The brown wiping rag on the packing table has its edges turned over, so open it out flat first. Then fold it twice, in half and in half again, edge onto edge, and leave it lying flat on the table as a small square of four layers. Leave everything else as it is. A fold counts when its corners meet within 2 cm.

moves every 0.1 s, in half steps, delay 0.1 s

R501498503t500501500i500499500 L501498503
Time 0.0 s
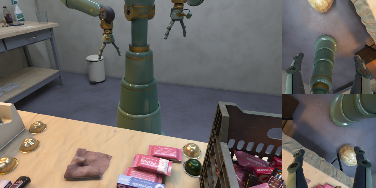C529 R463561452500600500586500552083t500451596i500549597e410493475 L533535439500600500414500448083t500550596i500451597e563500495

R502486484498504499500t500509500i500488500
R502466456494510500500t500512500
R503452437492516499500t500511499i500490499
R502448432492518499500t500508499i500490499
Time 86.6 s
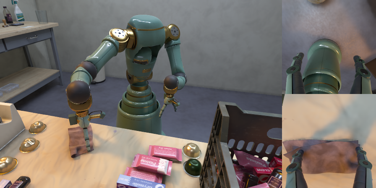C529 R455603363500600500536500407083t500449596i500551596e442569425 L533630439500600500414500448083t500550596i500451597e555608495

R499484504i500495502
R498480506
R498478510t500499500i500501500e492488499
R494480515t500499500i500502499
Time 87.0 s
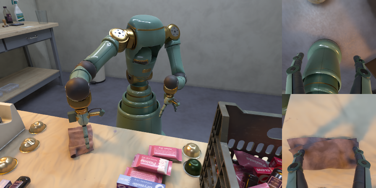C529 R454601363500600500535500406083t500451597i500547598e442568425 L533630439500600500414500448083t500550596i500451597e555608495

R491482518
R494488515
hold
Ri500501500
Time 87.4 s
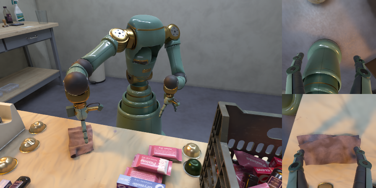C529 R453598366500600500535500407083t500450597i500549597e438567426 L533630439500600500414500448083t500550596i500451597e555608495

hold
R501500503
R500506504
R500512506
R499514508
R502512507
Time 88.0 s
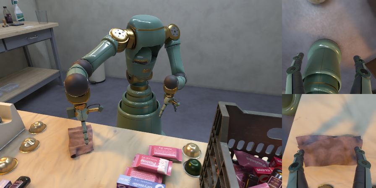C529 R453599366500600500536500407083t500450597i500550597e437568427 L533630439500600500414500448083t500550596i500451597e555608495

R502510507
R502510505
R500508504
R502506505
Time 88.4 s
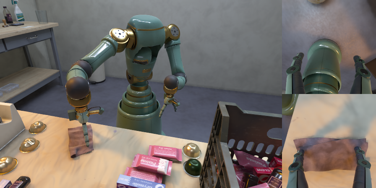C529 R453602367500600500535500406083t500450597i500550597e437569427 L533630439500600500414500448083t500550596i500451597e555608495

hold
hold
Rt500501500i500499500
R500490504
R501480503
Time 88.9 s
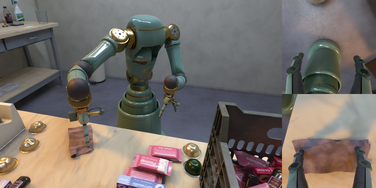C529 R453603367500600500535500406083t500450596i500550597e437569428 L533630439500600500414500448083t500550596i500451597e555608495

R501468498
R500466494
R501476496
hold
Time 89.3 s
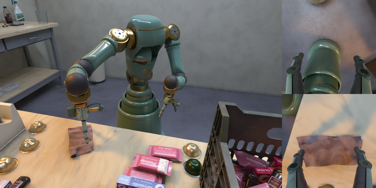C529 R453598366500600500536500407083t500451596i500549597e438567426 L533630439500600500414500448083t500550596i500451597e555608495

hold
hold
R500494494499500504500t500508500i500488500
R499490485497498507500t500512500
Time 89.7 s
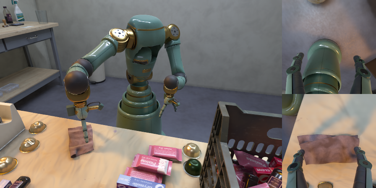C529 R453597366499600500535500406083t500451597i500549597e438567426 L533630439500600500414500448083t500550596i500451597e555608495

R499488480495496509500t500511500i500489500
R501488481495496509500t500509499i500490499
R501488481496498509500t500506500i500489500
R501488481496498509500t500505500i500489500
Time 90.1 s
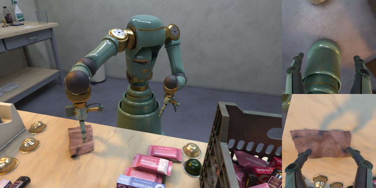C529 R453595361493600497538500407058t500465597i500533597e442565423 L533630439500600500414500448083t500550596i500451597e555608495

R501488481496496509500t500505500i500488500
R500488483496496509500t500506500i500489500
R500488483495496507500t500507500i500495500
R500488483495498507500t500508500i500496500
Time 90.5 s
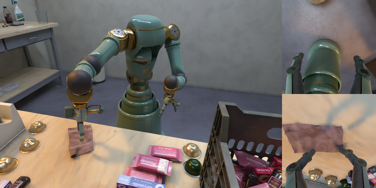C529 R453593356487599495540500408038t500472597i500521597e448561421 L533630439500600500414500448083t500550596i500451597e555608495

R501490492498498506500t500509500
Rt500504499i500490498
R500498504t500504500i500499500
hold
